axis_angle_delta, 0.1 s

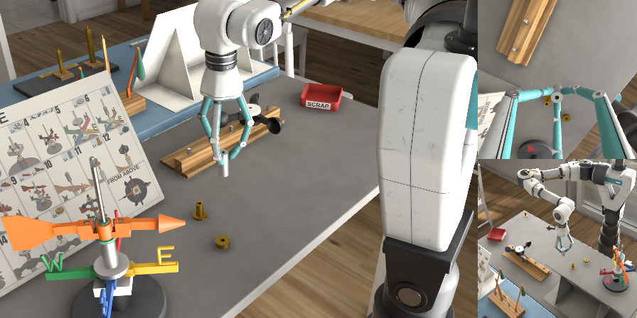R 455 -139 855, -1 0 -100, -98 19 1, 18, tips 0 -15 198, 12 7 198, -14 8 198. Base. Camera -71 625 1462, 45 -70 -55, -84 -54 0

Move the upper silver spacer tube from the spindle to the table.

position: 0.0 -2.7 -5.4; rotation: -0.60 -0.80 0.04 0.3; gripper: 0.3; thumb: 0.0 0.9 -0.2; index: -1.5 -0.7 -0.6; middle: 1.7 -0.8 -0.7
base: 0.0 0.0 0.0
